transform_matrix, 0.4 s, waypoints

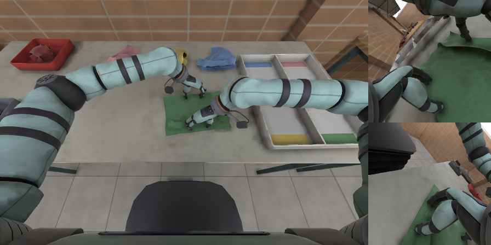R 398 -59 13, 0 2 -100, -11 99 2, 53, tips 13 7 105, 18 72 105, 3 72 105. L 546 -42 13, 0 -2 -100, -11 99 -2, 52, tips 12 -7 105, 18 -72 105, 3 -72 105. Base. Head 0 49. Camera 193 -1 448, 46 0 -89, 0 -100 0
right matrix: -0.994 -0.111 0.002 0.398 -0.111 0.994 0.016 -0.059 -0.004 0.015 -1.000 0.013; gripper: 0.053; thumb: 0.013 0.007 0.105; index: 0.018 0.072 0.105; middle: 0.003 0.072 0.105
left matrix: -0.994 -0.112 -0.002 0.546 -0.112 0.994 -0.017 -0.042 0.004 -0.017 -1.000 0.013; gripper: 0.052; thumb: 0.012 -0.007 0.105; index: 0.018 -0.072 0.105; middle: 0.003 -0.072 0.105
base: 0.000 0.000 0.000
head: 0.000 0.849

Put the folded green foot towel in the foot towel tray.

right matrix: -0.994 -0.111 0.002 0.398 -0.111 0.994 0.017 -0.059 -0.004 0.017 -1.000 0.008; gripper: 0.051; thumb: 0.013 0.009 0.105; index: 0.018 0.071 0.105; middle: 0.004 0.071 0.105
left matrix: -0.994 -0.113 -0.002 0.546 -0.113 0.993 -0.017 -0.042 0.004 -0.017 -1.000 0.009; gripper: 0.050; thumb: 0.013 -0.009 0.104; index: 0.018 -0.070 0.105; middle: 0.003 -0.071 0.105
